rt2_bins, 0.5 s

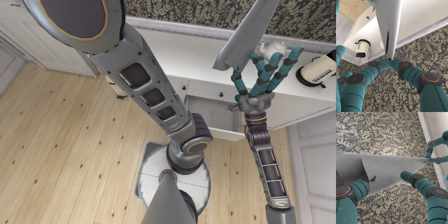R 202 526 1293, -43 73 53, 27 -46 85, 42, tips 0 -36 232, 37 164 206, 0 34 235, -37 164 206. L 172 614 1595, 30 40 -87, -80 60 0, 0, tips 0 13 232, 37 -124 232, 0 -14 236, -37 -124 232. Camera -38 60 1739, -7 36 -93, 98 19 0

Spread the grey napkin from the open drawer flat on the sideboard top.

0 114 122 128 128 128 128 202 128 128 128 128 128 128 128 128 128 128 128 128 128 128 128 128 128 128 255 128 128 128 128 128 128 128 128 128 128 128 128
